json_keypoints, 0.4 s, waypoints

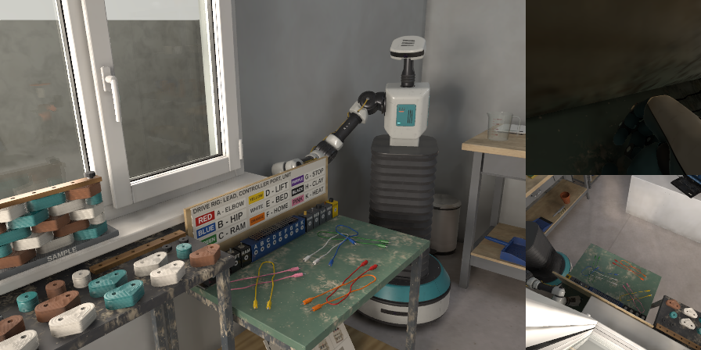R 563 -490 14, -1 0 -100, 97 23 -1, 11, tips 18 28 106, 18 65 108, 6 43 74, -10 40 66, -21 39 59. Base. Camera 2258 -17 783, -90 -30 -30, -31 95 -4
{"arm": {"points": [564.7, -489.6, 133.5, 548.3, -493.2, 13.7, 578.3, -486.1, 13.4], "thumb": [17.6, 28.3, 106.1], "index": [17.5, 65.0, 107.9], "middle": [6.1, 43.2, 74.5], "ring": [-10.1, 40.1, 66.2], "little": [-21.3, 39.3, 59.4]}, "base": [0.0, 0.0, 0.000]}

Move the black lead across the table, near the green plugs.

{"arm": {"points": [563.8, -488.0, 127.6, 548.6, -491.8, 7.7, 578.0, -484.9, 7.5], "thumb": [17.5, 28.3, 106.2], "index": [17.3, 65.3, 107.9], "middle": [6.0, 43.4, 75.0], "ring": [-10.2, 40.8, 65.9], "little": [-20.9, 39.1, 59.1]}, "base": [-0.3, -0.4, -0.001]}
